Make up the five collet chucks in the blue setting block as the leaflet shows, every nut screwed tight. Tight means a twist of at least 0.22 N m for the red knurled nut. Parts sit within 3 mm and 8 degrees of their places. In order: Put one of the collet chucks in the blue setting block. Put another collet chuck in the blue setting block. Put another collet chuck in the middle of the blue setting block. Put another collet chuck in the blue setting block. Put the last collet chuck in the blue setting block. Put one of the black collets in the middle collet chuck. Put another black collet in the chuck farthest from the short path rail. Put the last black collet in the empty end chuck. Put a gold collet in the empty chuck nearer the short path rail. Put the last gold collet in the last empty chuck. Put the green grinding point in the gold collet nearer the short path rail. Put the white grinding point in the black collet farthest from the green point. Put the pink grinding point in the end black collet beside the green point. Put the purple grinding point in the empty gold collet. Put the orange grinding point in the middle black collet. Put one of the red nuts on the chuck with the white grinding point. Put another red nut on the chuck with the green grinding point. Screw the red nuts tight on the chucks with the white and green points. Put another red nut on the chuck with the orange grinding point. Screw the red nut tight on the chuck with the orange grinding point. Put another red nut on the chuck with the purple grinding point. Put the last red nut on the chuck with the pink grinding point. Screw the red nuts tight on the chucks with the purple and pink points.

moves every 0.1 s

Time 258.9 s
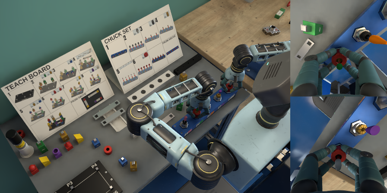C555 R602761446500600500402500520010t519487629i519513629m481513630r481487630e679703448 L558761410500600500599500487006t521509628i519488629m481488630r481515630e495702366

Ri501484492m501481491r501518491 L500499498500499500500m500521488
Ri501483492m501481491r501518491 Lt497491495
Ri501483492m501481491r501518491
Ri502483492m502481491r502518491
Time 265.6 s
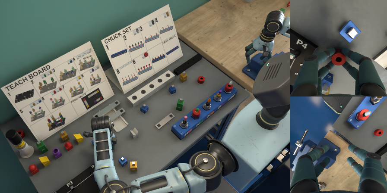C555 R630734466500600500402500520044t518470631i519530631m481530631r481470631e696690428 L459776371500600500523500597014t519515631i519485631m481485631r481515631e480704299

L501489499500498500500m500512495r500488495
L501477500500496500500t499496498i500507497m500507497r500493497
L502460500500492500500m500506498r500494498
L504447501500489500500
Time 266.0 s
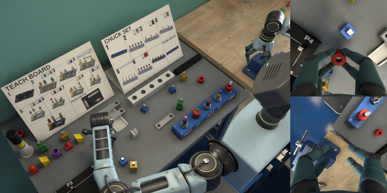C555 R630734466500600500402500520044t518470631i519530631m481530631r481470631e696690428 L459767371500600500517500599012t519514630i519486630m481486630r481514630e480703298

L510439503500485500500t500494498i500508497m500508497r500492497e499485499
L516438506500482499500i500509497m500510496r500491497e497485504
L527445512500479499500t500493498i500511496r500490496e498486509
L539455517499477499500
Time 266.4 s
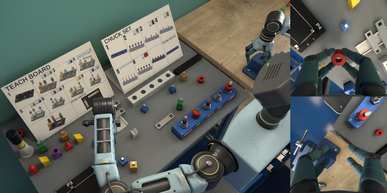C555 R630734466500600500402500520044t518470631i519530631m481530631r481470631e696690428 L466746374500600501494499600012t519514630i519486630m481486630r481514630e480698298

L550472523499475499500t499494498m500510496
L558485526499474499500
L562494528500473499500
L563497527500472499500
